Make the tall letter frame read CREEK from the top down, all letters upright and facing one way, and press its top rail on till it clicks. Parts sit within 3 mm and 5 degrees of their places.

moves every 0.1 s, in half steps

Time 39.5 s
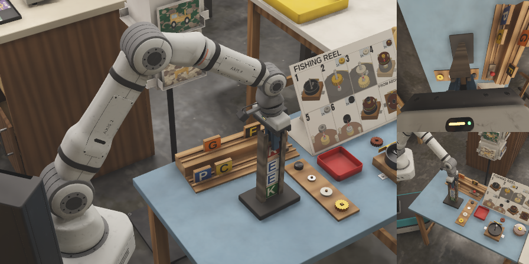C539 R542798604508600505448500585012e465693567

R498516501501500502510
hold
hold
hold
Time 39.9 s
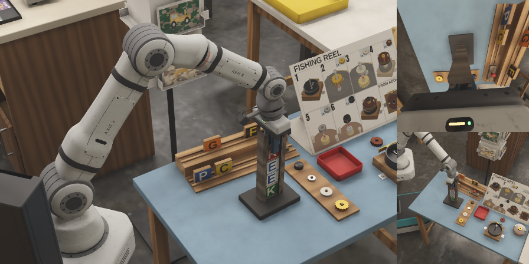C539 R542800604507600505448500585012e466694568

hold
hold
hold
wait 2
R502482499
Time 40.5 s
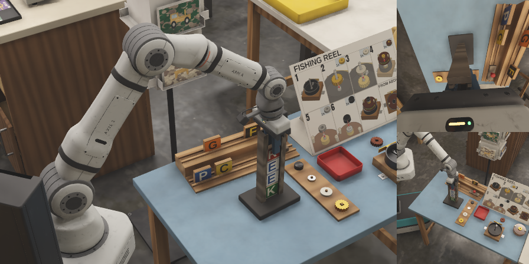C539 R542800604507600505448499585022e466694568

R500460500
R498430501500502500500
R493410504498502501505
R478408519497504502500
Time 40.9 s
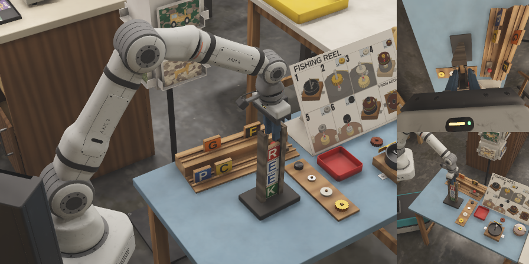C539 R541785605507600505449500586024e461690566

R461428533497506504503
R447484548498506505500
R440538552498506505500
R441576551498506505500
